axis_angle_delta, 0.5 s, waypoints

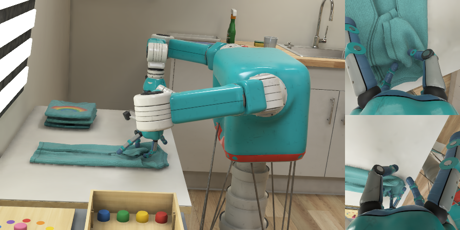R 345 -153 852, 0 4 -100, -88 48 2, 29, tips 0 -21 123, 96 0 108, 0 21 123, -96 0 108. L 376 32 774, 27 -32 -91, 58 -70 42, 33, tips 0 23 123, 96 0 109, 0 -23 124, -96 0 109. Base. Camera 380 1572 1343, -6 -96 -28, -100 4 8

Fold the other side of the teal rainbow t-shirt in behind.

right position: -0.3 -0.1 0.0; rotation: 0.00 0.11 0.99 0.5; gripper: 2.9; thumb: 0.0 0.0 0.0; index: 0.0 0.0 0.0; middle: 0.0 -0.1 0.0; ring: 0.1 0.0 0.0
left position: 0.3 -0.3 -0.1; rotation: -0.81 -0.39 0.44 0.1; thumb: 0.0 0.0 0.0; index: 0.1 0.0 -0.1; middle: 0.0 0.0 0.0; ring: 0.1 0.0 0.0
base: 0.0 0.0 0.0
